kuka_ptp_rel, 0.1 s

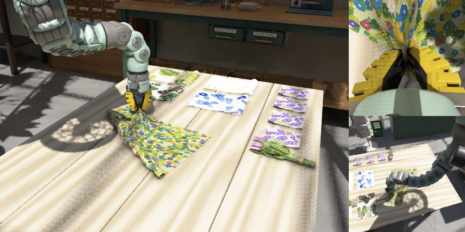R joints 2 4 -28 17 -53 -30 -58, 532 200 42, 2 2 -100, -96 27 -1, 3. Torso joints 698. Camera 233 -797 513, 35 83 -44, 92 -39 2

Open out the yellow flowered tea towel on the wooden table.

PTP_REL {A1 -0.19, A2 -0.06, A3 -0.05, A4 0.10, A5 -0.14, A6 -0.03, A7 -0.13}
GRIP(5.1)
